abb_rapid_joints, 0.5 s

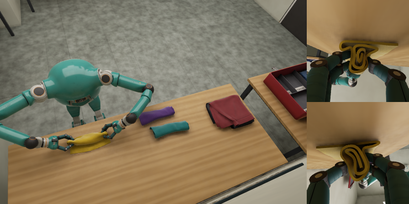R joints 102 94 -71 121 142 -40 -147, 468 -116 837, 5 82 -56, -99 10 6, 18, tips 0 -18 145, 12 18 146, -12 16 147. L joints 78 79 -36 111 128 -59 -140, 483 106 836, -5 -83 -56, 100 -3 -5, 19, tips 0 18 145, 12 -19 147, -12 -17 147. Torso joints 278. Base. Camera 1097 113 2130, -48 27 -83, 37 92 8
T_ROB_R: MoveAbsJ [101.9,94.4,-71.1,120.9,141.5,-39.7,-147.1], vmax, fine, tool0;
T_ROB_R: g_MoveTo 17.6;
T_ROB_R: Set_thumb [0.0,-17.9,144.6];
T_ROB_R: Set_index [11.5,17.5,146.5];
T_ROB_R: Set_middle [-11.5,16.2,146.5];
T_ROB_L: MoveAbsJ [77.8,78.9,-36.0,111.4,127.7,-58.9,-140.0], vmax, fine, tool0;
T_ROB_L: g_MoveTo 19.4;
T_ROB_L: Set_thumb [0.0,18.4,145.3];
T_ROB_L: Set_index [11.5,-18.9,146.8];
T_ROB_L: Set_middle [-11.5,-17.4,146.9];
Set_torso [277.8];
Set_base [0.0,0.0,0.0];

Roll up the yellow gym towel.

T_ROB_R: MoveAbsJ [104.9,96.0,-74.8,121.5,147.6,-38.6,-141.7], vmax, fine, tool0;
T_ROB_R: g_MoveTo 0.0;
T_ROB_R: Set_thumb [0.0,11.7,130.2];
T_ROB_R: Set_index [11.5,-7.0,135.9];
T_ROB_R: Set_middle [-11.5,-6.8,135.9];
T_ROB_L: MoveAbsJ [77.7,80.2,-36.0,111.9,131.2,-57.6,-130.9], vmax, fine, tool0;
T_ROB_L: g_MoveTo 0.0;
T_ROB_L: Set_thumb [0.0,-10.4,130.1];
T_ROB_L: Set_index [11.5,5.9,136.5];
T_ROB_L: Set_middle [-11.5,6.2,136.7];
Set_torso [276.3];
